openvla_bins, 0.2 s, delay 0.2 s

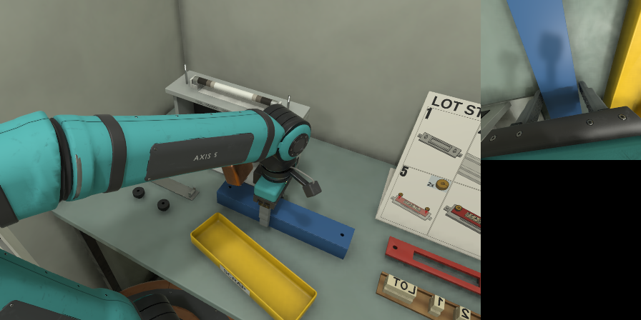R 72 111 751, -1 72 69, -48 60 -64, 68. Camera 627, 2 -72 -69

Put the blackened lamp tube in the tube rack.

128 121 122 128 128 128 157
